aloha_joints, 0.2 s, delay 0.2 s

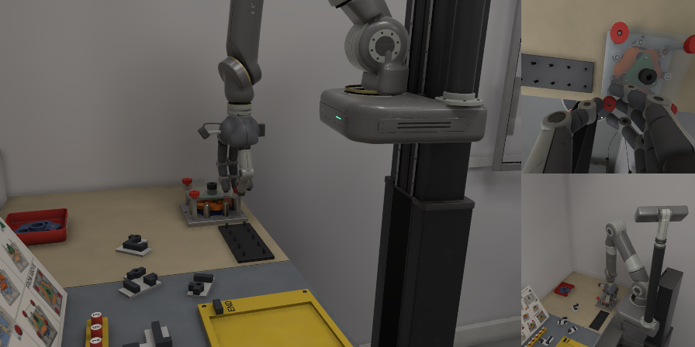R joints 5 30 -13 144 44 11 13, 353 -96 96, 1 0 -100, 20 -98 0, 19, tips 0 -20 175, 30 9 175, 0 23 179, -30 8 175. Torso joints 873. Base. Camera 500 1081 467, -16 -95 -28, -99 16 2
[0.090, 0.518, -0.233, 2.519, 0.762, 0.186, 0.232, 0.13, 0.000, -0.020, 0.175, 0.030, 0.009, 0.175, 0.000, 0.023, 0.179, -0.030, 0.008, 0.175, 0.873, 0.000, 0.000, 0.000]

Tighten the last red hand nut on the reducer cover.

[-0.138, 0.571, -0.468, 2.506, 1.052, 0.316, 0.825, 0.03, 0.000, -0.007, 0.170, 0.030, 0.009, 0.175, 0.000, 0.008, 0.175, -0.030, 0.008, 0.175, 0.874, 0.000, 0.000, 0.000]
